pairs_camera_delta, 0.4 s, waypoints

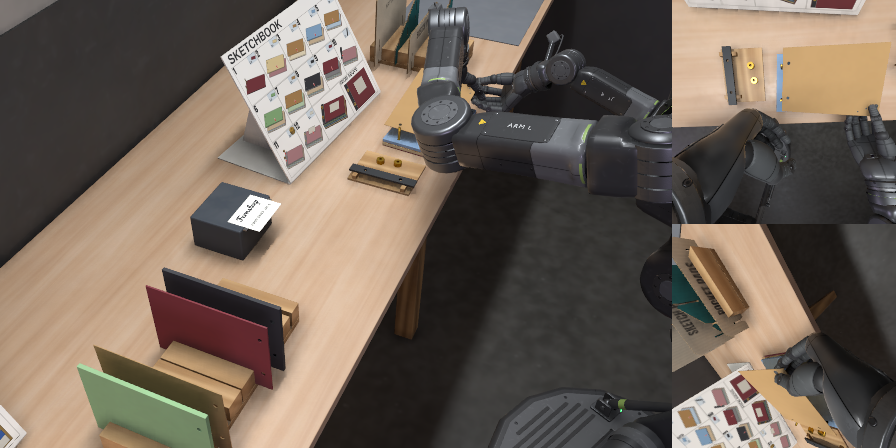R 318 -322 1787, -98 -11 16, 8 50 86, 0, tips 16 42 124, 24 54 126, 5 52 125, -12 49 122, -28 51 109. L 285 -252 1593, 75 31 59, 63 -60 -49, 24, tips 15 -27 124, 21 -66 125, 4 -66 125, -13 -67 122, -27 -69 109. Base. Camera 1016, 0 -75 -66

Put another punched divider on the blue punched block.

R: position x=-1 y=+0 z=-1 rotation rx=-0.1 ry=-0.1 rz=+0.0 thumb thumb_x=+0 thumb_y=+29 thumb_z=-14 index index_x=-4 index_y=-19 index_z=-9 middle middle_x=+0 middle_y=-5 middle_z=-3 ring ring_x=+1 ring_y=-6 ring_z=-2 little little_x=+0 little_y=+1 little_z=+0 | L: position x=+0 y=+0 z=+0 grip=-1 thumb thumb_x=+0 thumb_y=+0 thumb_z=+0 index index_x=+0 index_y=+0 index_z=+0 middle middle_x=+0 middle_y=+1 middle_z=+0 ring ring_x=+0 ring_y=+1 ring_z=+0 little little_x=+0 little_y=+1 little_z=+0 | base forward=+0 left=+0 turn_left=+0.0
